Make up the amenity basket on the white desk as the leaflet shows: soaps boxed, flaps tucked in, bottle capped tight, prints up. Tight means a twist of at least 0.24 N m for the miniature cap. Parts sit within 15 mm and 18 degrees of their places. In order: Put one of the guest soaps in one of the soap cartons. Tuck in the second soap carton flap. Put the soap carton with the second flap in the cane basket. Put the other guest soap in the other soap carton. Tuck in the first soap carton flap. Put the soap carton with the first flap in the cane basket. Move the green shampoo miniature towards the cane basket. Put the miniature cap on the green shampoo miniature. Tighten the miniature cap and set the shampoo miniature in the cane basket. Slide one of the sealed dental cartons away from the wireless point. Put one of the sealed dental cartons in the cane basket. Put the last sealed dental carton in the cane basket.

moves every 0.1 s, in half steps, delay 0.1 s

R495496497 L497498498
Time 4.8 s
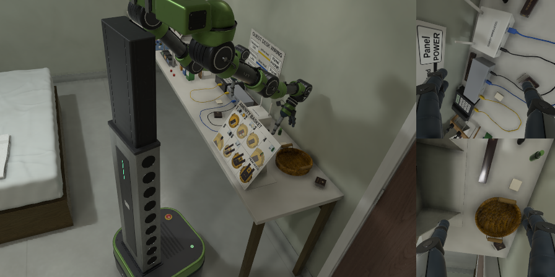C538 R620748600500600500579500562126t500425646i512574647m488574647e571662559 L570742695538588529431548446126t500575645i512426647m488426647e492680635

R504490501504492498500 L486498495498492496500
R518480505506482494500 L468500490493480493500
R535466516512462489500 L441500484487460487500
R545454530518444484500 L414498478482442480500
R545448540520428477500 L394496474475428476500
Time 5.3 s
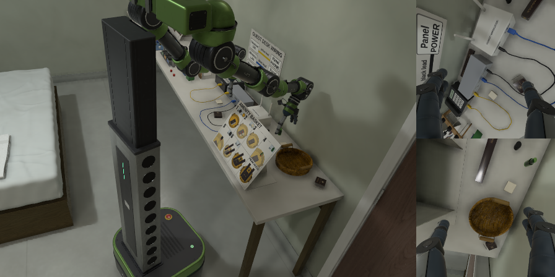C538 R626744603504600506566493574126t500425646i512574647m488574647e571662559 L562742693537587532446548431126t500575645i512426647m488426647e484687631

R538448543521422473500 L385496473471422475500
R532450541519420469500 L384496475470420477500
R529452539516420465500 L384496475470420477500
R522454535511420462500 L385496470471420478500
R518456531510422461500 L385496466470420480500
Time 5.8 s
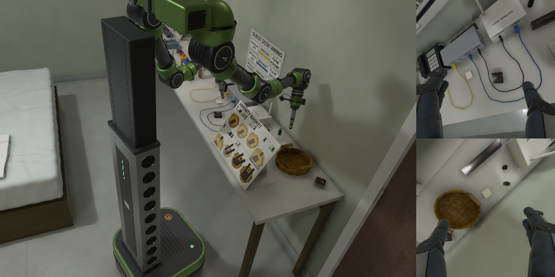C538 R634734613516595526512472595126t500425646i512574647m488574647e563672557 L538742688534588534501536407126t500575645i512426647m488426647e463699620

R510458528506422458500 L387496467470420480500
R502460526503424456500 L386498469470420480500
R494464523500424454500 L389498471473422479500
R489466519498426453500 L391496472476424479500
R483468515495426453500 L409494474481436482500
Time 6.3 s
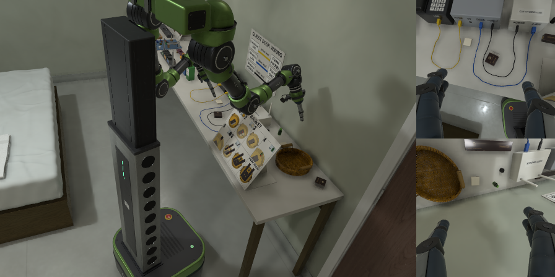C538 R635727619525589538457475587126t500425646i512574647m488574647e554682552 L517742682528590533552515416126t500575645i512426647m488426647e450703607

R474468509492426451500 L431494480487452487500
R463470501488428451500 L460496487493470493500
R449474497485428451500 L480498494
R430478486481430453500
R410482475477432455500
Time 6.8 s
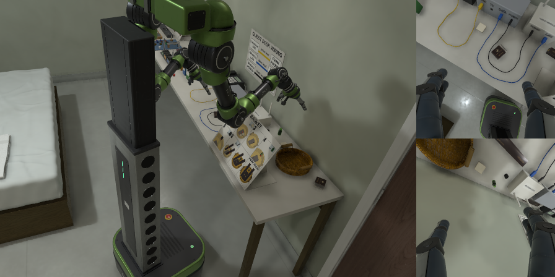C538 R627720620531582547412507547126t500425646i512574647m488574647e538695539 L506741679525591534575504434126t500575645i512426647m488426647e442704595

R390488462474438463500
R377492450475450473500
R371498441476466486500
R373502438481480497500
R378506437482490505500
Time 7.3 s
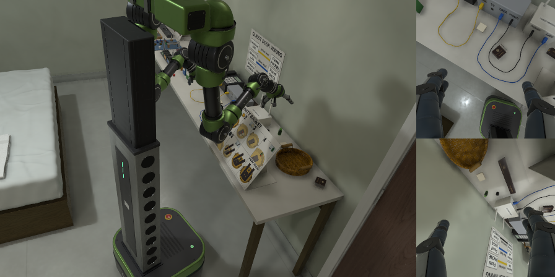C538 R602718610531585543405529512126t500425646i512574647m488574647e520703522 L506741679525591534575504434126t500575645i512426647m488426647e442704595

R381510434484496509500
R385512431486500510500
R391512429487502508500
R410508434491502506500
R432504447494500506500
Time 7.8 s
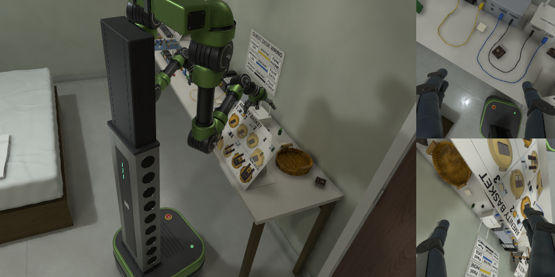C538 R579720596527590535404526508126t500425646i512574647m488574647e509704506 L506741679525591534575504434126t500575645i512426647m488426647e442704595

R459502465
R479500481
hold
R497500498
hold
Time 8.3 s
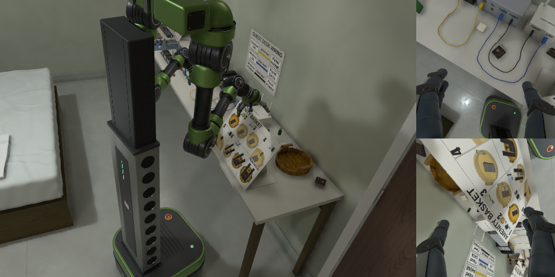C538 R574721592525591534403524507126t500425646i512574647m488574647e507704501 L506741679525591534575504434126t500575645i512426647m488426647e442704595

hold
hold
hold
R498498496 L498498496
L498496496
hold
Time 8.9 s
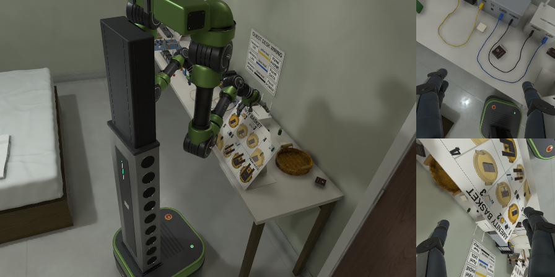C538 R574720592525591534403524507126t500425646i512574647m488574647e507704501 L506741679525591534575504434126t500575645i512426647m488426647e442704595

hold
hold
R499498497
R499488497e500490500 L498490499e500490500
R499476497e500476500 L498476499e500476500
R498466499e500466500 L498466499e500466500
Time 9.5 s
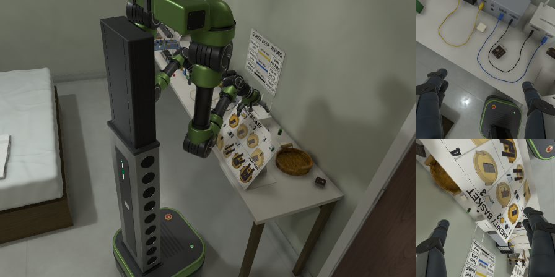C538 R574719592525591534403524507126t500425646i512574647m488574647e507703501 L506739679525591534575504434126t500575645i512426647m488426647e442703595

R498472499e500470500 L498470499e500470500
R497484498
hold
L499498497
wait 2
B502500499
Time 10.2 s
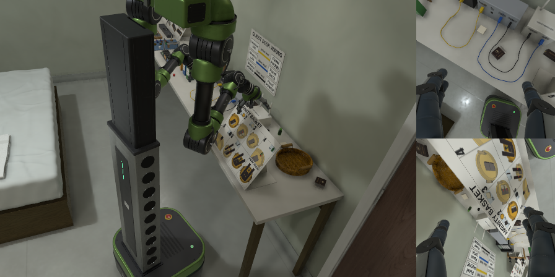C538 R574716592525591534403524507126t500425646i512574647m488574647e507699501 L505736679525591534575504434126t500575645i512426647m488426647e442699595

R499498497 B507499496
B516498492
B526497488
B535496483
B542495479
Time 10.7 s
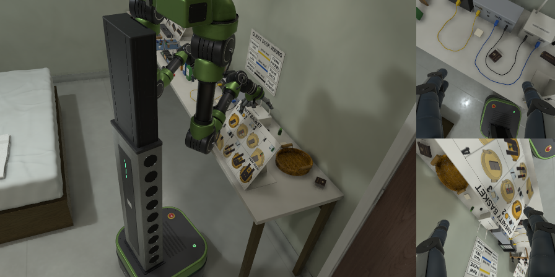C538 R581715592527590534404525510126t500425646i512574647m488574647e514699505 L515735681527590533573504432126t500575645i512426647m488426647e453699601

B549495476
B554494474
B557493472
B558492471
B559493471
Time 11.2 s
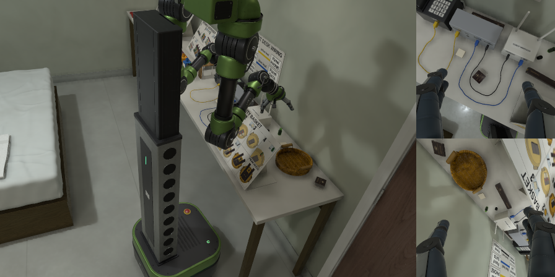C538 R610715595529591531405524519126t500425646i512574647m488574647e535699514 L553736690529591530566504425126t500575645i512426647m488426647e484699616

B558493472
B555493473
B551493475
B546495477
B539496481
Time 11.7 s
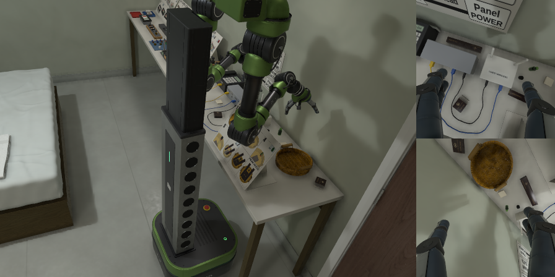C538 R641716594532591528407524528126t500425646i512574647m488574647e557699521 L593736695532591527558504419126t500575645i512426647m488426647e515699627

B531497485
B522497489
B513498493
hold
hold
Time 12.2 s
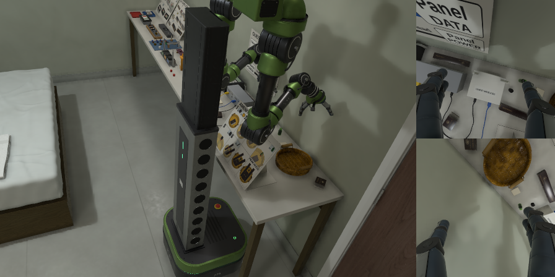C538 R654716593533591526409524532126t500425646i512574647m488574647e565699522 L611736695533591526555504416126t500575645i512426647m488426647e527699630

hold
hold
hold
hold
hold
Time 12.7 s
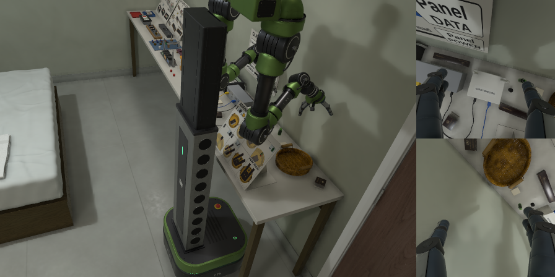C538 R653715593533591526409524532126t500425646i512574647m488574647e565699523 L610736695533591526555504416126t500575645i512426647m488426647e527699630

hold
hold
hold
hold
hold
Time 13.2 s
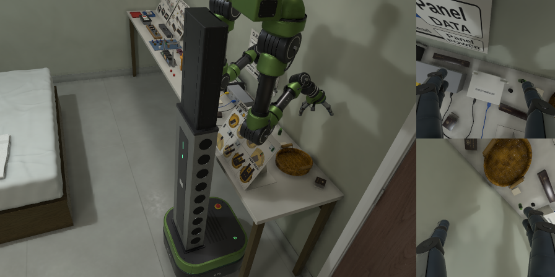C538 R653715593533591526409524532126t500425646i512574647m488574647e565699523 L610736695533591526555504416126t500575645i512426647m488426647e527699630

hold
L498476499t500493500i500507500m500507500
L493450502t500488500i500512500m500512500
L485412506503500499500t500489500i500511500m500511500
L475388512503498497500t500489500i500511500m500511500
